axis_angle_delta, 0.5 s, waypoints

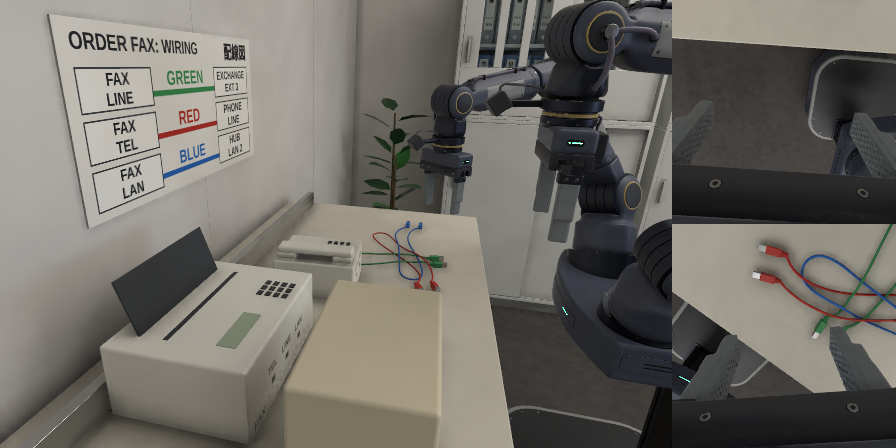R 471 45 200, 0 0 -100, 74 -68 0, 72. L 325 412 306, 0 0 -100, 0 -100 0, 110. Base. Camera 459 1021 492, 24 -91 -34, -97 -26 2

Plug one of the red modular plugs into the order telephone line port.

right position: 1.1 1.6 -3.9; rotation: 0.01 0.01 1.00 21.5; gripper: 5.8
left position: 0.0 0.0 0.0; rotation: 0.72 -0.69 0.00 0.1
base: 0.0 0.0 0.0
